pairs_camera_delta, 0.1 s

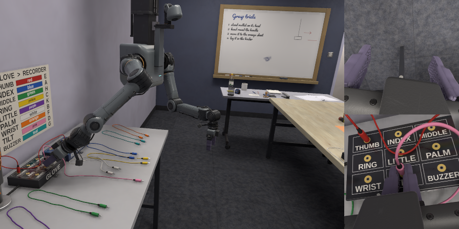R -555 213 1179, -78 57 26, 11 -28 95, 10. L 257 208 1752, -5 96 29, -41 24 -88, 94. Base. Camera 1436, 5 -96 -29

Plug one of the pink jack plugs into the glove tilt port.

R: position x=+0 y=+4 z=+1 grip=-10 | L: position x=+0 y=+0 z=+0 | base forward=+0 left=+0 turn_left=+0.0
